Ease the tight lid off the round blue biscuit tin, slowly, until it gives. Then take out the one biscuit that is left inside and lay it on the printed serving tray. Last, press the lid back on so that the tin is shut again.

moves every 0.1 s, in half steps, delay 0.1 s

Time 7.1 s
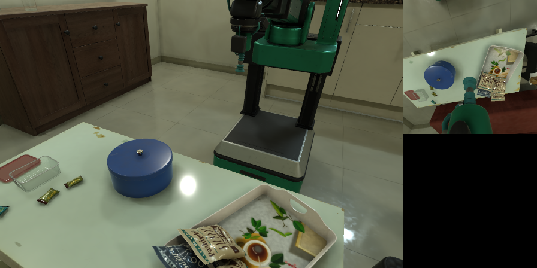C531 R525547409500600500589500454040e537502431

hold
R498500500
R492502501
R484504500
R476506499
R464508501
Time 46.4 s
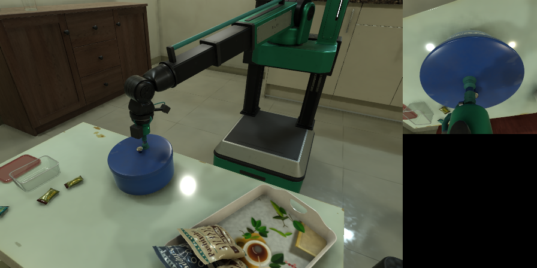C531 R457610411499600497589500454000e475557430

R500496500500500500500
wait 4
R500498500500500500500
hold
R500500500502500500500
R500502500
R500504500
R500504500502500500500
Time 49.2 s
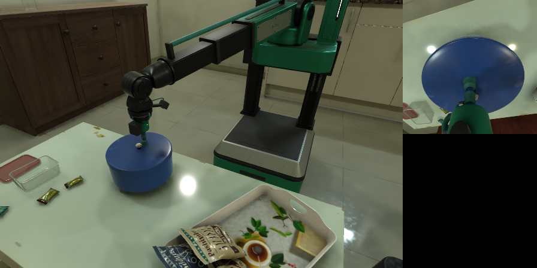C531 R457607411500600500589500454000e474554429

hold
R500494500498500502500
R500484500496500502500
R500474500494500503500
R500472500
hold
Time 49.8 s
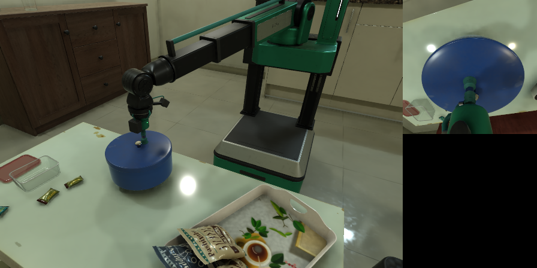C531 R457605411499600498589500454000e475552429

R502532500
R502570500
R500516500
R500438500
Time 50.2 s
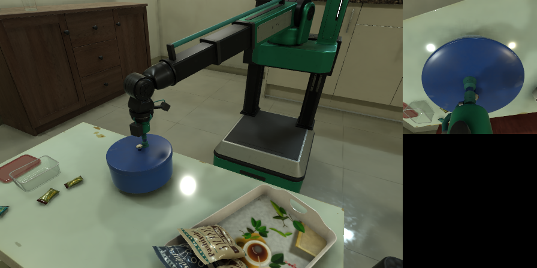C531 R457611411499600498589500454000e475557429

R502432502
hold
R500496500
hold
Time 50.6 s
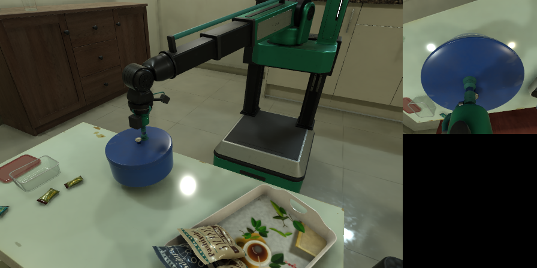C531 R457602411499600498589500454000e475550430

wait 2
R500498500
R498502500
R498504500
R500506500
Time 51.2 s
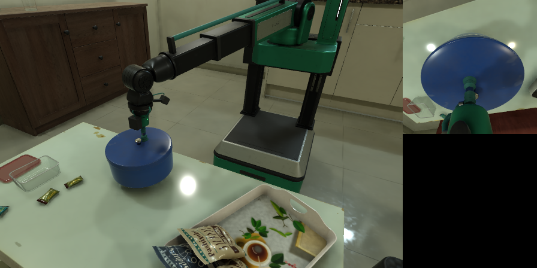C531 R457603411499600498589500454000e475550430

R502506500
R500508500500500500500
R500510502
R500512502500500500500
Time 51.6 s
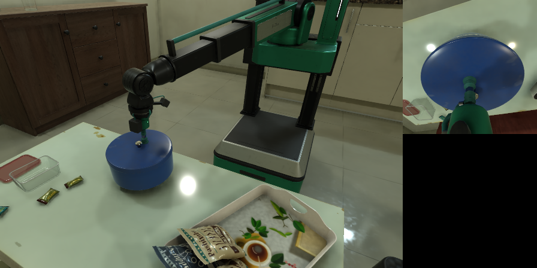C531 R457606411499600498589500454000e475552429

R500512500
R500512500500500500500
R500514500
R500512500500500500500
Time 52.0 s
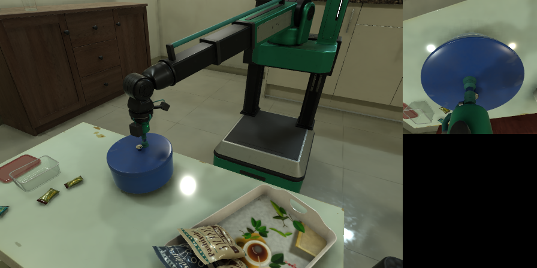C531 R457609411499600499589500454000e475555429

R500510500
R500510500500500500500
R500510500
R500508500
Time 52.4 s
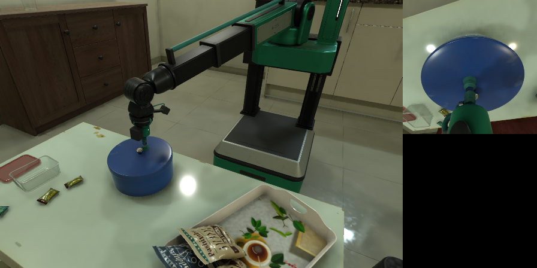C531 R457612411499600499589500454000e475558429

R500506500502500500500
R500504500
R500506500502500498530
hold
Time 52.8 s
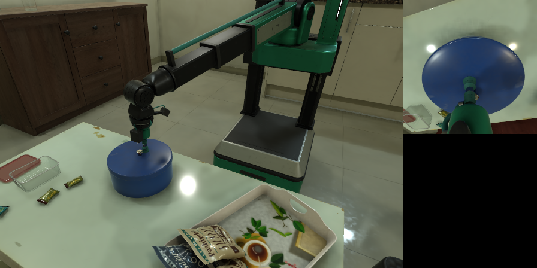C531 R457614411499600499589500454000e475560429

hold
hold
hold
R500500500
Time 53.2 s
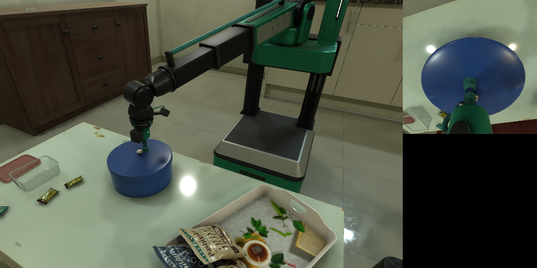C531 R457614411500600500589500454040e474560429

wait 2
R500498500
hold
R500494502
R502492502
R502488502
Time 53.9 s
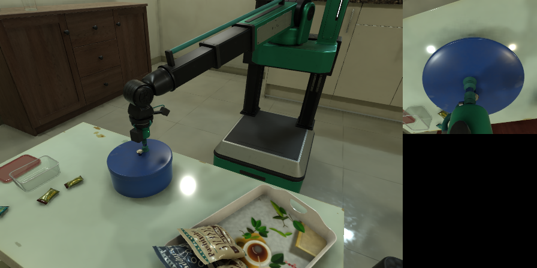C531 R457613412500600500589500454040e474560429

R502486504
R503486508
R505486509
R508488513
